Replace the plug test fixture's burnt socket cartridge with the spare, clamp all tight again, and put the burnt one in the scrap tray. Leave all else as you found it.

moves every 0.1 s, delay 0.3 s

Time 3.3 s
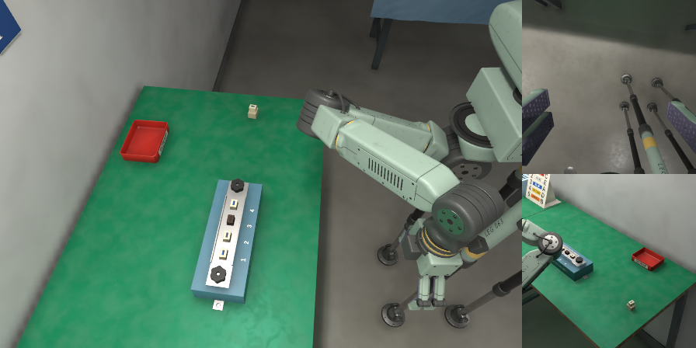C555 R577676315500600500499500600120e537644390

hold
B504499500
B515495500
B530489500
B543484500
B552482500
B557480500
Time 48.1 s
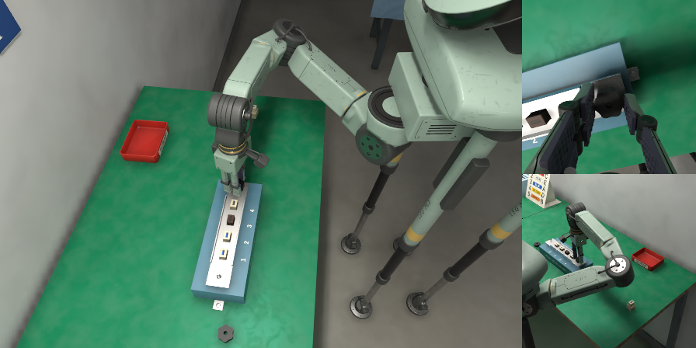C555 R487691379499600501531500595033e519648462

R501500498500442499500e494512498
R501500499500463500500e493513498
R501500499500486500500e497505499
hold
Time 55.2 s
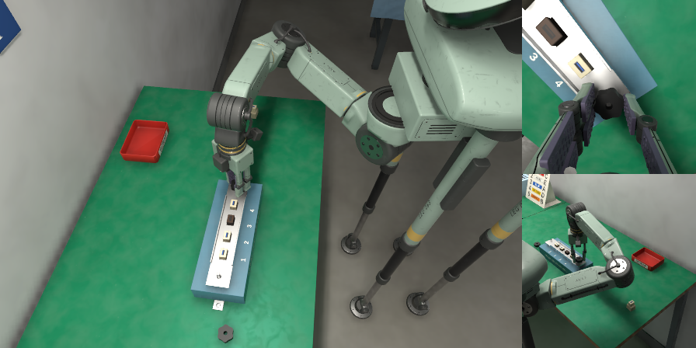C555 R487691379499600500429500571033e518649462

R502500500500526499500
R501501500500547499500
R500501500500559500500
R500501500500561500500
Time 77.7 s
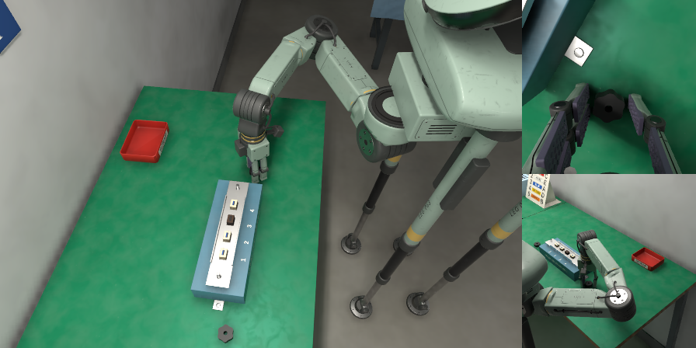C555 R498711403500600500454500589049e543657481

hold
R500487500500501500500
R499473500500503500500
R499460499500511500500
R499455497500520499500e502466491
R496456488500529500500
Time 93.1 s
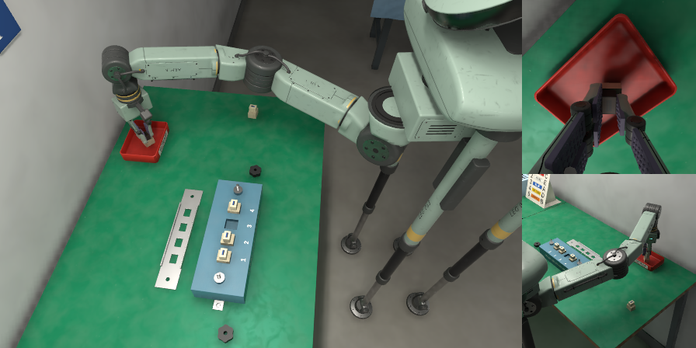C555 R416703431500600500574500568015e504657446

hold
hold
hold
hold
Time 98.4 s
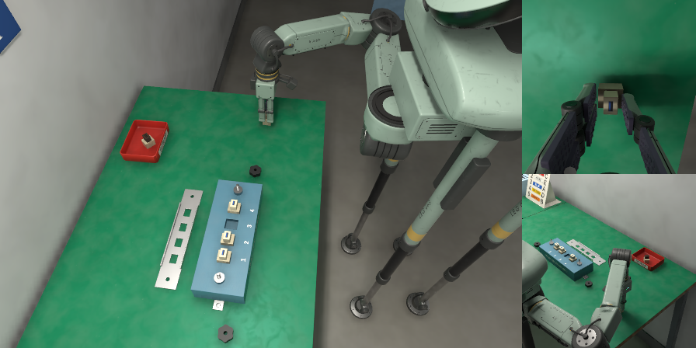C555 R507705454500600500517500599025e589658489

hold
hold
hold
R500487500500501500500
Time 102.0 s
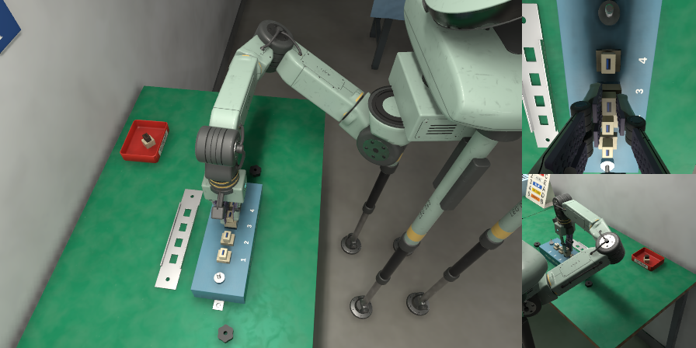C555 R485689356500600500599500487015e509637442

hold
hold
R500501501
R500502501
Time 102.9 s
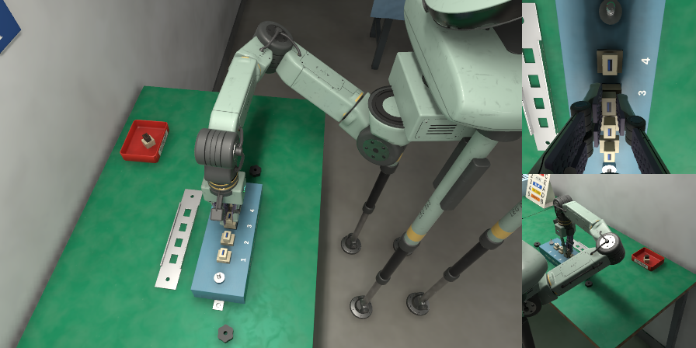C555 R484691356500600500599500487015e508638442

R500505500
R500504500
hold
hold
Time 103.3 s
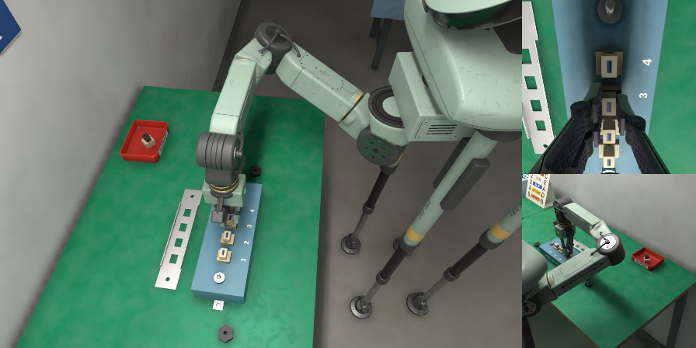C555 R484693356500600500599500487015e508639443

R500501500500500500521
hold
hold
hold
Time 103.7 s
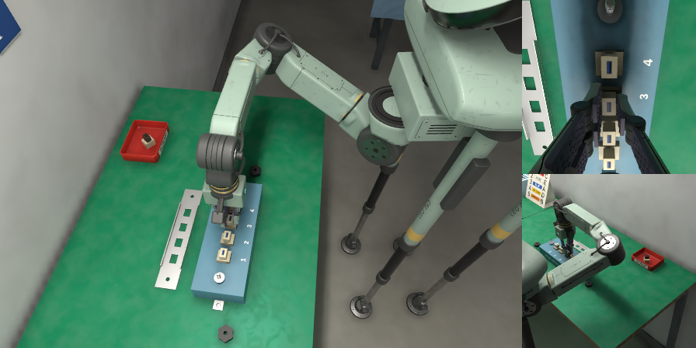C555 R484694356500600500599500487015e508639443

hold
hold
R500492500
R500478500
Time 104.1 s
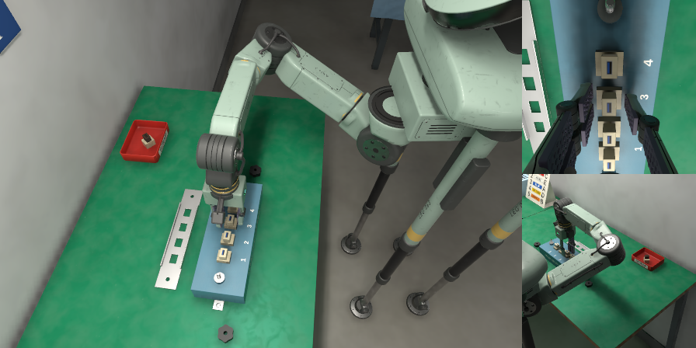C555 R484694356500600500599500487036e508639443

R488472500500500500539
R468479498
R450491497
R442498496
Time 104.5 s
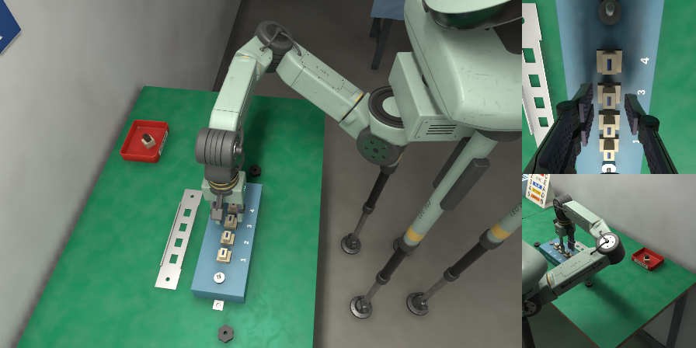C555 R484691356500600500599500487036e508638442

R445507497
R450518498500499501500
R462528499
R480533500
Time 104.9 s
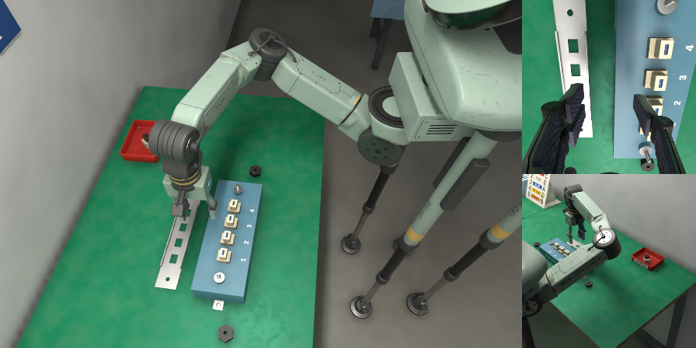C555 R464685354501600500599499487061e505638435

R494527500
R499514500
hold
R500500500
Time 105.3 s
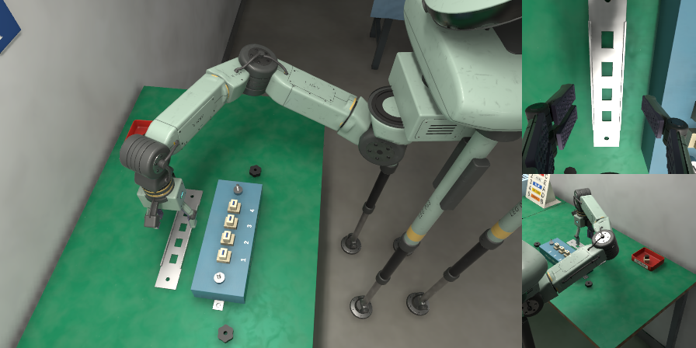C555 R451696354501600500599499487075e500644429

hold
R499506500500500500493
R499516500
R499523500
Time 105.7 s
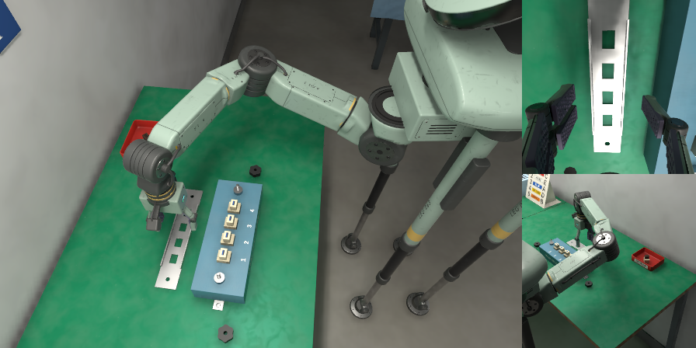C555 R451698354500600500599500487075e499646430

R500525500
R500522500
R501518500500500501500
R501512500
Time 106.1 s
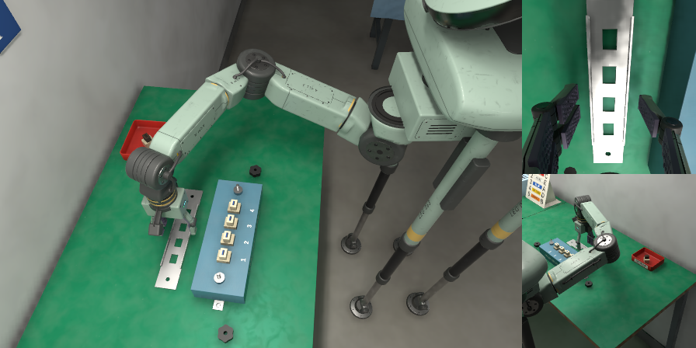C555 R451705354501600500599499487068e499649430

R500505500
hold
hold
R500500500500500500460
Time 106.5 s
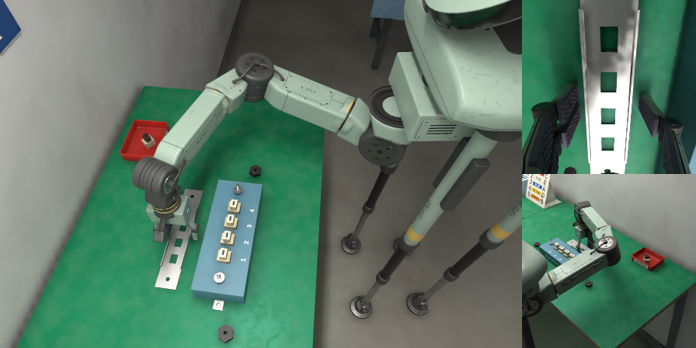C555 R451711354500600500599500487068e498652431

R500500500500500500460
R500500500500500500460
R500500500500500500460
R500500500500500500460
R500500500500500500490
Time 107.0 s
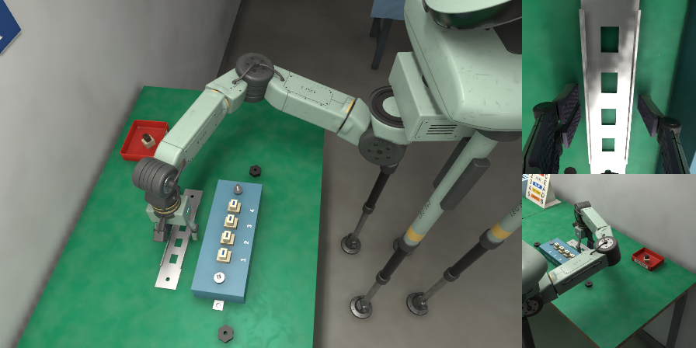C555 R451711354500600500599500487064e498652431

R500500500500500500490
R500500500500500500490
hold
hold
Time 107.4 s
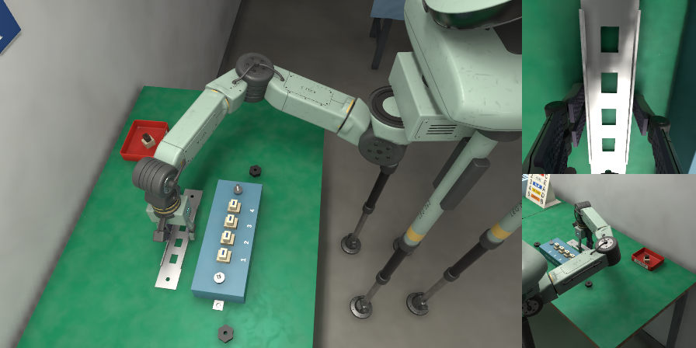C555 R451711354500600500599500487052e498652431

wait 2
R500486501
R500471501
R502456500
R508451498
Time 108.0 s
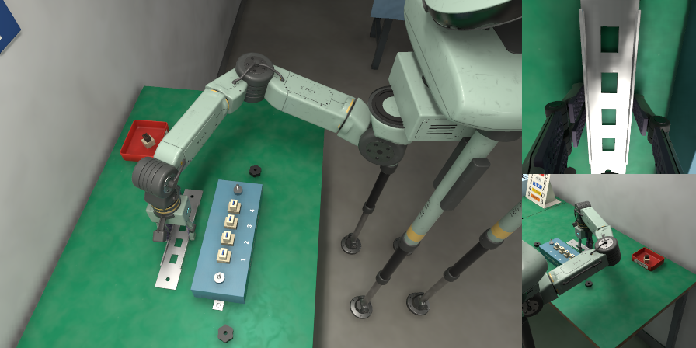C555 R451711354500600500599500487052e498652431

R520455497
R533465496
R545478494
R550489493
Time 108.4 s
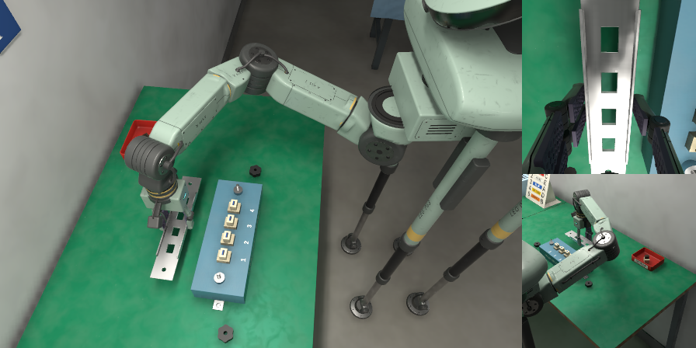C555 R453693354499600500599501487051e500645430

R551496492
R548498492
R535502493
R520507496e497509502
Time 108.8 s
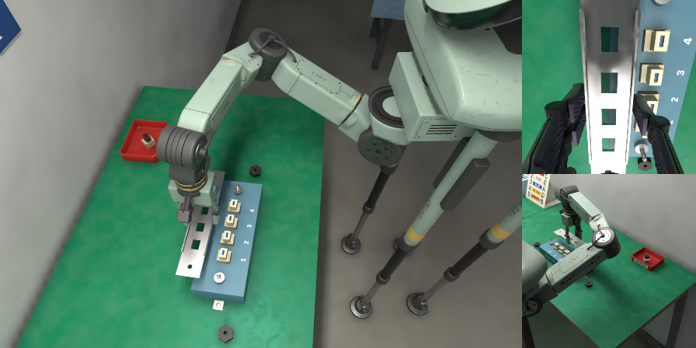C555 R472685351499600500599501487052e504637434

R508506498e495512501
R503503500500499499500
hold
hold
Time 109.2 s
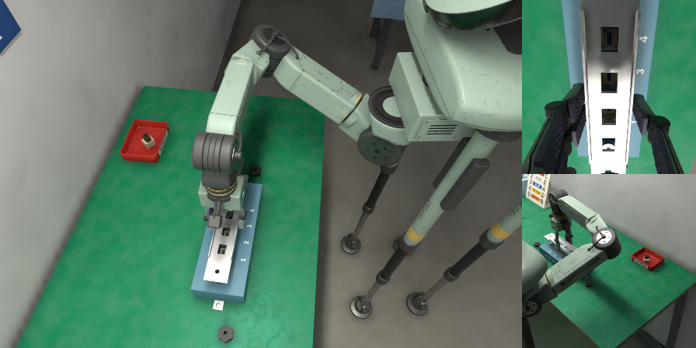C555 R484687349499600500599501487051e506636436

R498504501500501500500
R497507502
R497506502
hold
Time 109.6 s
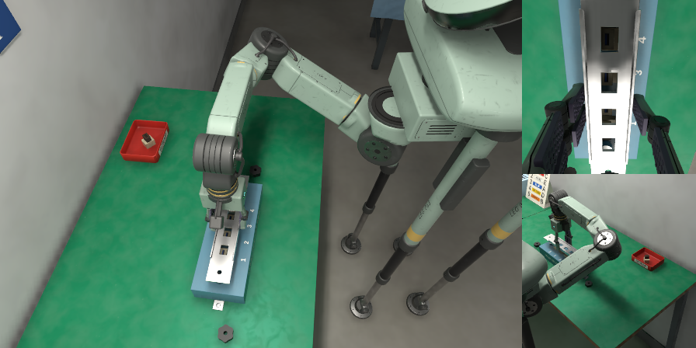C555 R484687349500600500599500488051e505638436

R500499500
hold
hold
hold
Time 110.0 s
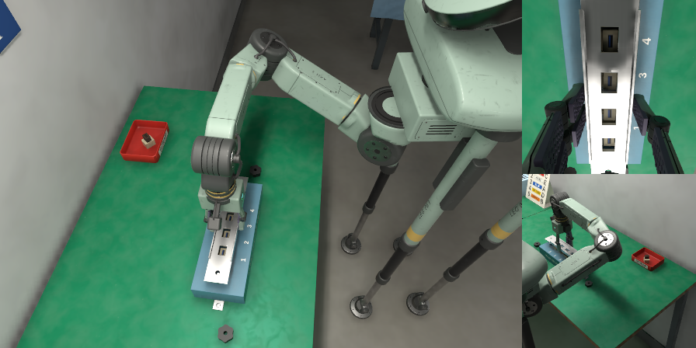C555 R484689350500600500599500487051e505639437

R500500500
R500502500
R500504500
R500505500
R500505500
R500505500
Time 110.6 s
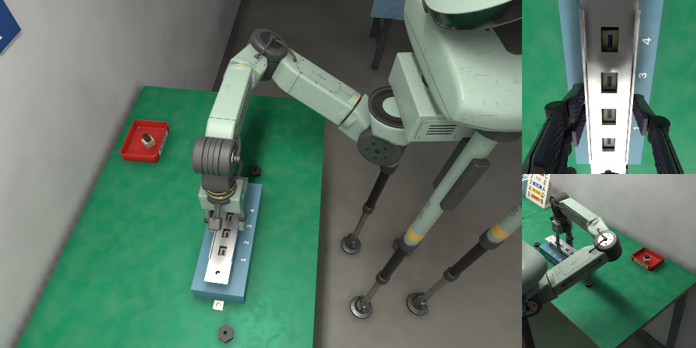C555 R484690350500600500599500487051e505639437

R500505500
R500505500
R500505500
R500505500
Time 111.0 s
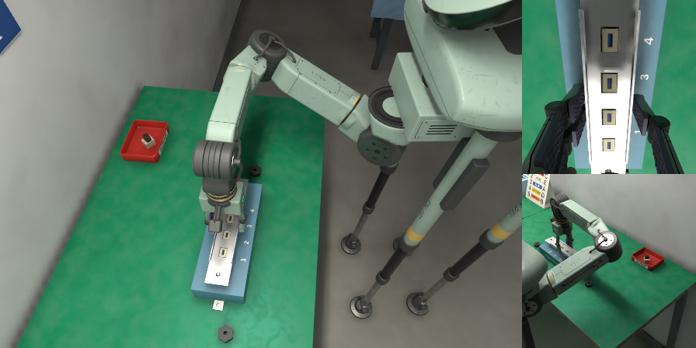C555 R484692350500600500599500487051e505640437

R500505500
R500504500
R500503500
hold
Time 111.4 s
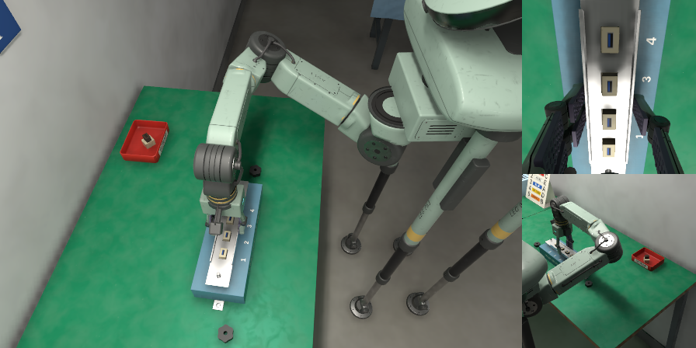C555 R484694350500600500599500487051e504641437

hold
R500500500500500500500
hold
hold
hold
R500499500
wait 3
R500500500500500500516
hold
hold
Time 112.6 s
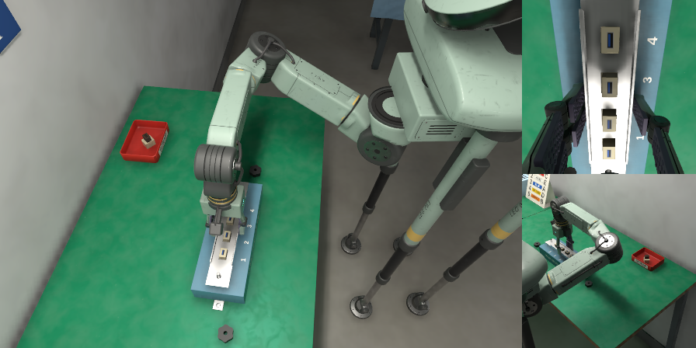C555 R484695350500600500599500487051e504642438

hold
hold
hold
R500498500
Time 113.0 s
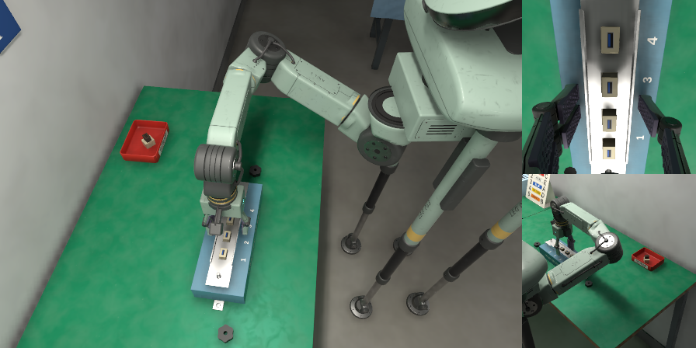C555 R484695350500600500599500487068e504642438

R500489501
R500479504500497500500
R503475514500486500500
R507478526500473500487
R510487538500460500500
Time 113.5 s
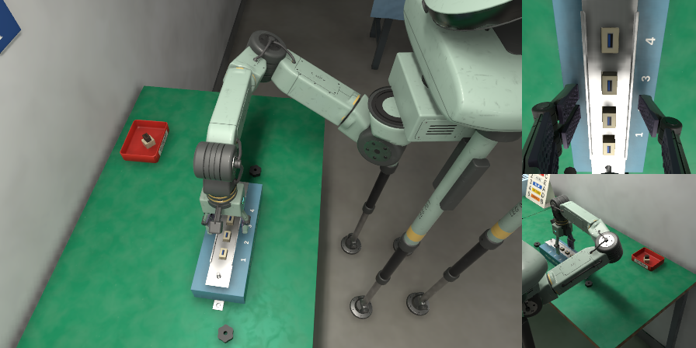C555 R484692350500600500599500487068e504641438

R512495545501452500500e517519538
R514501550501448500500e525514541
R515502551501447500500e534504543
R516502550501447499500e540498541
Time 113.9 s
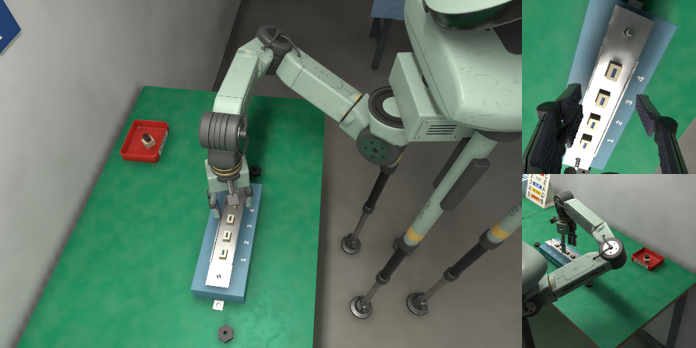C555 R486685359499600499598501522062e508642446

R516502551501446499500e544499539
R515503551501446500500e548500536
R514505547501448500500e544505531
R512515540501448500500e540506526
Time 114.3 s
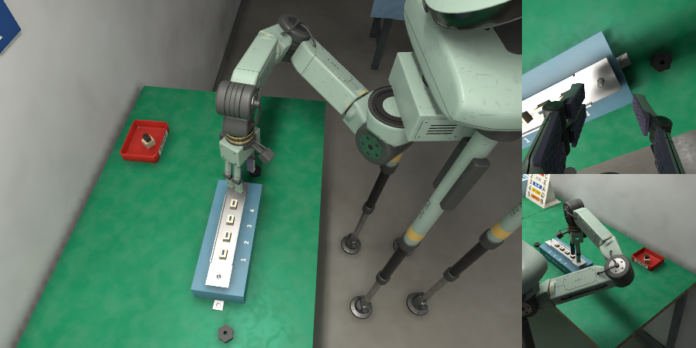C555 R493685383499600499547501588055e521646463

R508524528501452499500e529508518
R505529516501460499500e514514511
R502525507501472500500
R500515502500486500500
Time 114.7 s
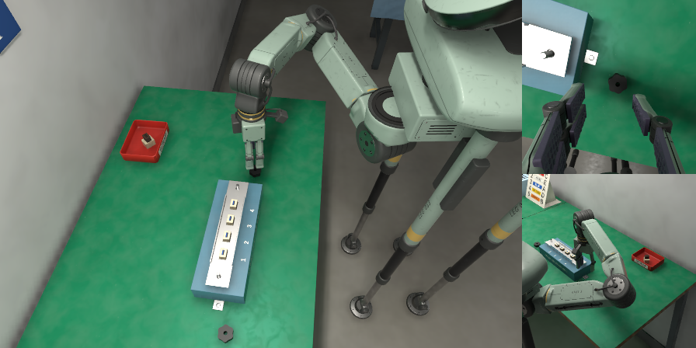C555 R497688399499600499485501599055e540648477

R500505500500496500500
hold
hold
R499510500500500500495
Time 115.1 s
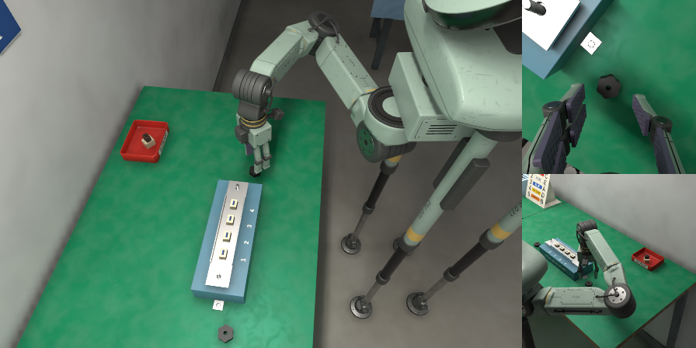C555 R499698404500600499445501583055e543654481

R499520499
R499524499
R499521499
R500517499
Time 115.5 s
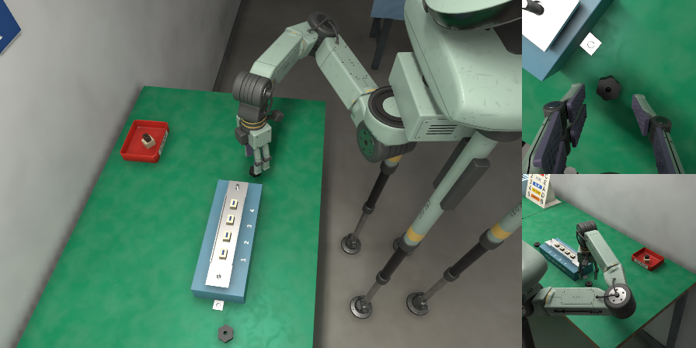C555 R498700404500600500444500583051e543655481

R501513499
R500507500
hold
R500500500
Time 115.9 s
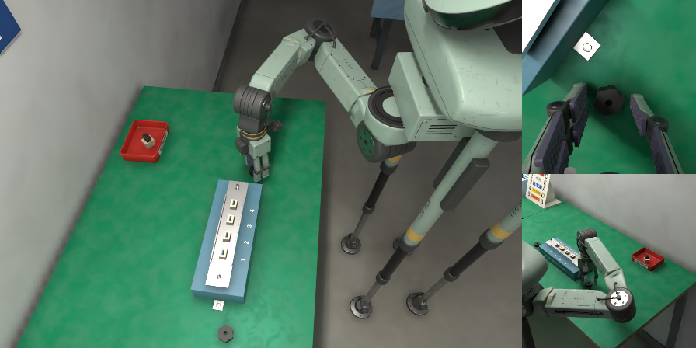C555 R498709403500600500444500583050e542659481

R500500500501500500460
R500500500501500500460
R500500500500500500460
R500500500500500500460
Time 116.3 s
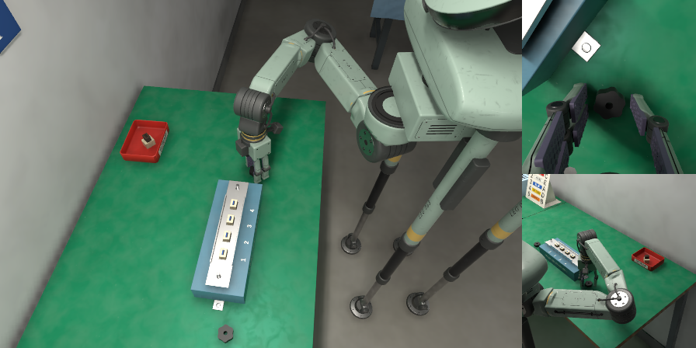C555 R498710403500600500445500583050e542660482

R500500500500500500462
hold
hold
hold
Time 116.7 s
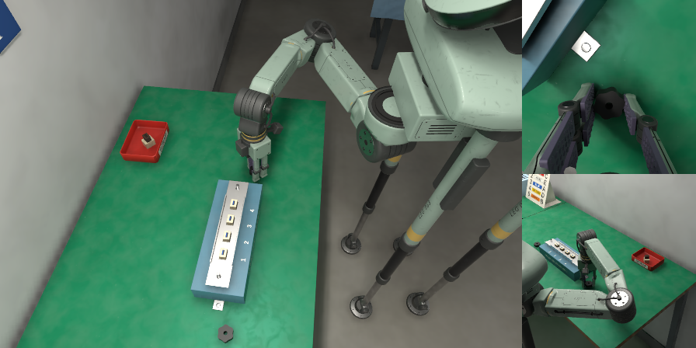C555 R498710403500600500445500583033e542660481

hold
hold
R500487500
R500473500
R499460499500499500500
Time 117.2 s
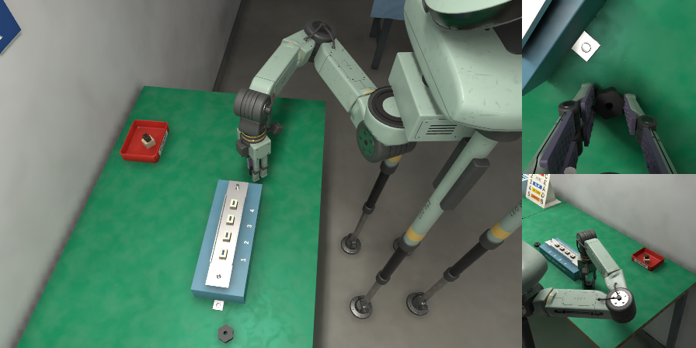C555 R498710403500600500445500583033e542660481

R498455496500498499500
R495455489500497499500e488473487
R491459479500495500500e480472481
R486472468500493500500e470478475
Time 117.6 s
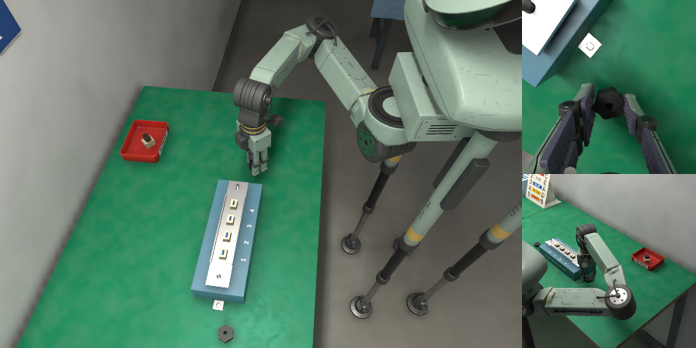C555 R498702403499600500444500583033e542656480

R482484460500491500500e463485470
R480495457500490500500e462489467
R482500459500491500500
R488508473500495501500
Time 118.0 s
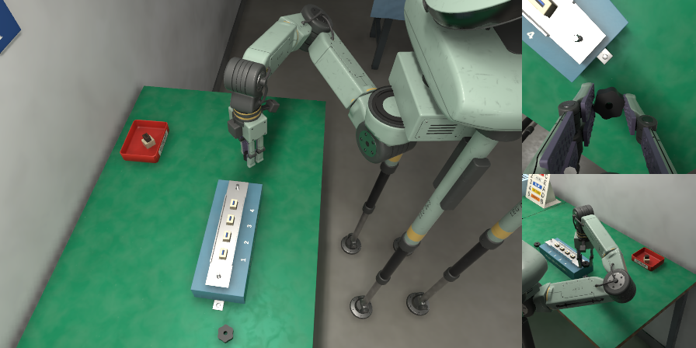C555 R495684395500600500439500579033e534645473

R494513488499498501500
R498511497
R500504500
hold
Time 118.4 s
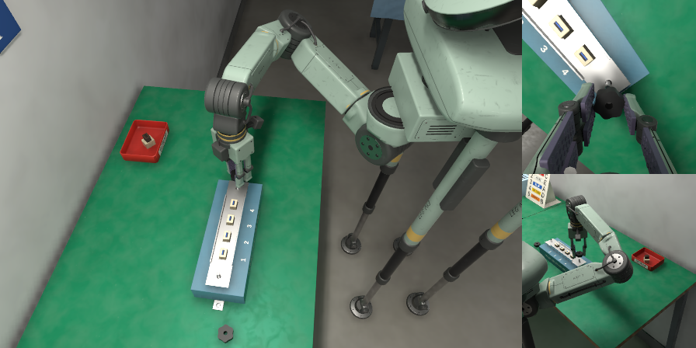C555 R488683380501600501430500571033e521642461

hold
R500502501
R501503501
R501503501
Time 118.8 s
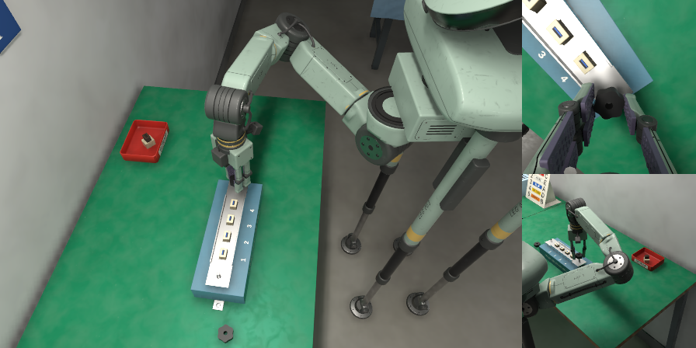C555 R488686379500600500430500571033e520644461

hold
hold
hold
hold
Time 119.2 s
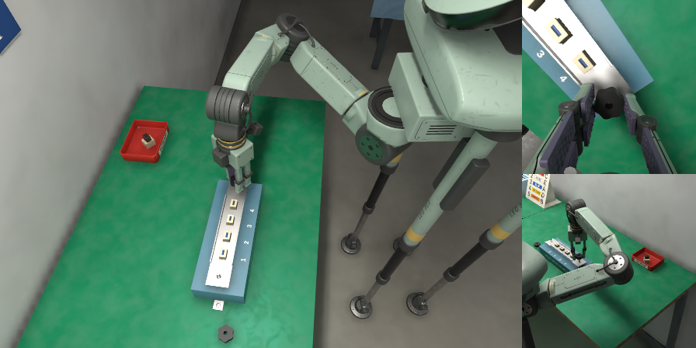C555 R488687379500600500430500571033e520644461

R501501500
R501503500
R500504501
R499504501
R500504500
R500504500
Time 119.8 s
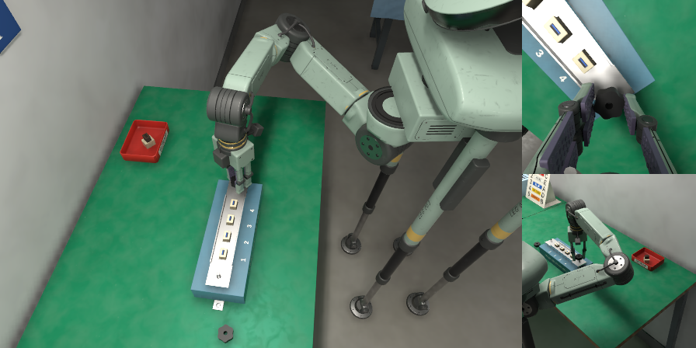C555 R488688379500600500430500571033e520644462

R500504500
R500505500
R500505500
R500504500
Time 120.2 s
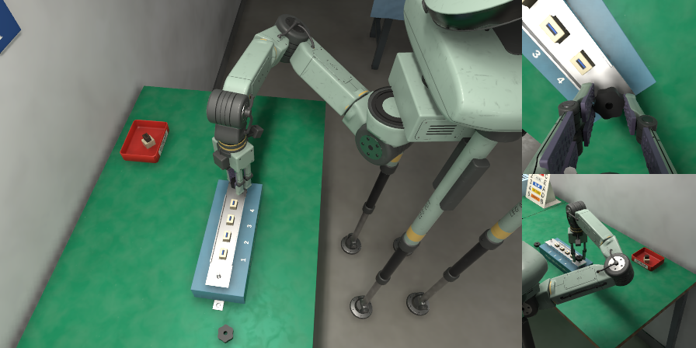C555 R488689379500600500430500571033e520645462

hold
hold
R501502500500525500500
R500502500500549500500
R500502500500560500500
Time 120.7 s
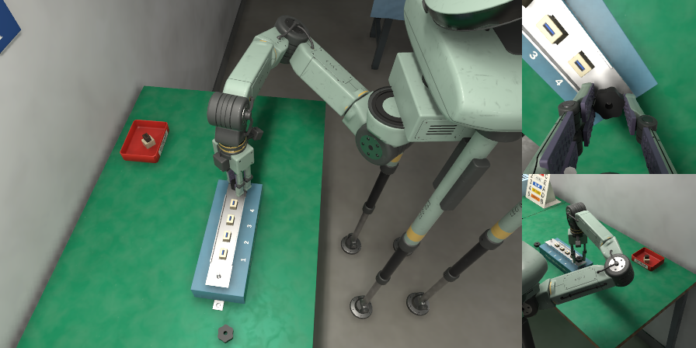C555 R488691379500600500430500571033e520646462

R500502500500562500500e507487500
R501503500500562500500e501500501
R501503500500562500500e499503501
R501503500500563500500e499503501
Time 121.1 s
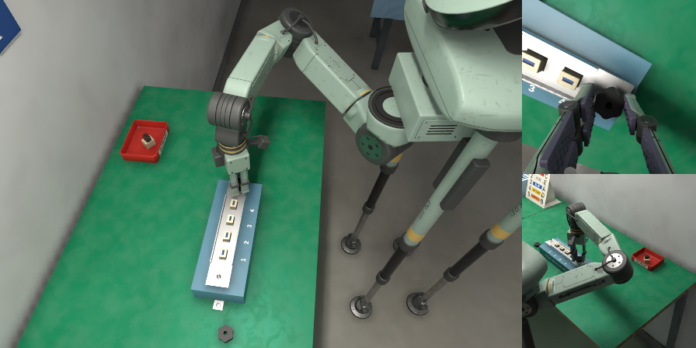C555 R488691379500600500477500597033e523640462

R500502500500562500500e499503501
R500502500500562500500e501499501
R501502500500563500500e500502501
R501502501500562500500e502499501
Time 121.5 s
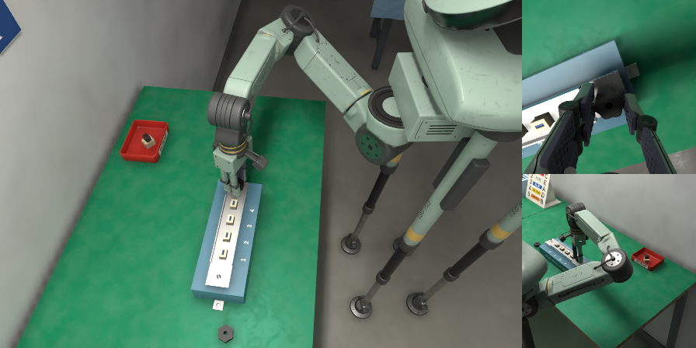C555 R488691379500600500560500580033e523639462

R501502501500562500500e501501502
R501502501500561500500e501500501
R501503501500562500500e501499501
R501503501500563500500e500501501
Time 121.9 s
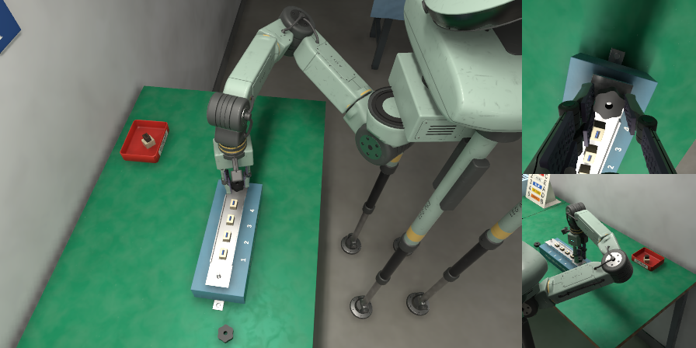C555 R488691379500600500599500515033e523640462

R501503501500562500500e502498501
R501502501500562500500e501502501
R501502501500562500500e499505501
R500502501500563500500e500502501
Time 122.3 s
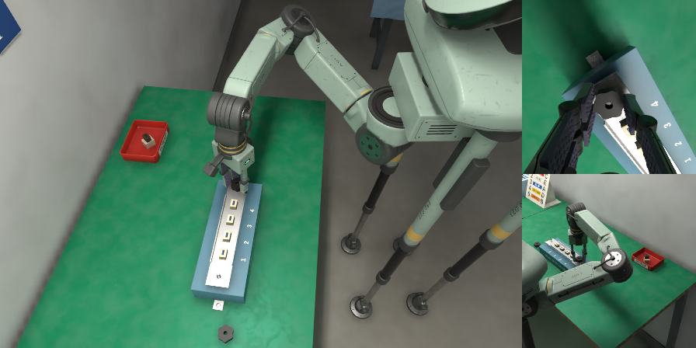C555 R488691379500600500568500426033e523639462

R500502501500561500500e499502501
R501502501500562500500e501498501
R501502501500562500500e500500501
R501502501500563500500e501500501
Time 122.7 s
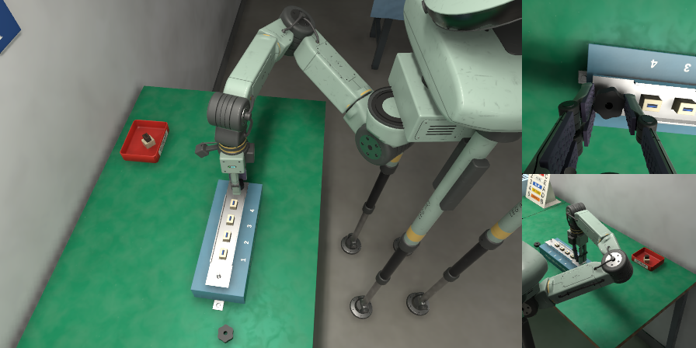C555 R488691379500600500487500401033e523640462

R500502501500557500500e501502501
R500502501500537500500e501500501
R500502501500515500500
R501502501500504500500
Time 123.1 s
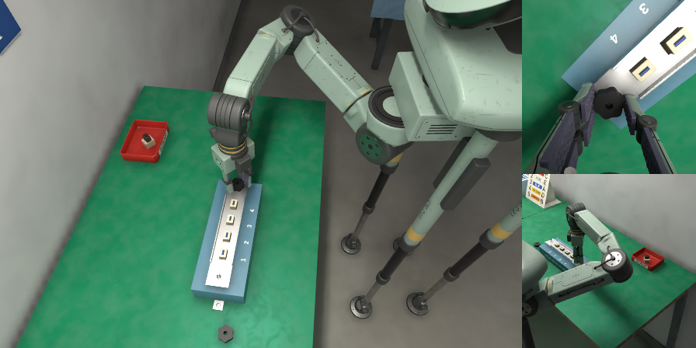C555 R488691379500600500421500438033e523639462

hold
hold
R500500500
hold
